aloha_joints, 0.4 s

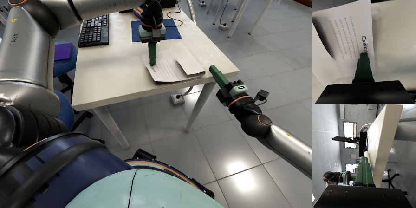R joints 57 38 -79 114 -26 -28 -1, 520 31 773, 71 71 1, 1 1 -100, 0. L joints 104 49 -95 94 -81 96 -91, 468 257 753, 1 1 -100, -70 72 0, 0. Torso joints 75. Camera 101 35 1083, 49 27 -83, 49 -87 0
[1.816, 0.854, -1.651, 1.640, -1.419, 1.669, -1.585, 0.00, 0.999, 0.662, -1.375, 1.982, -0.459, -0.483, -0.017, 0.00, 0.075]

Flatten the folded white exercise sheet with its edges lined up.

[1.810, 0.853, -1.656, 1.640, -1.423, 1.663, -1.585, 0.00, 1.054, 0.427, -1.373, 1.688, -0.441, -0.423, -0.028, 0.00, 0.075]
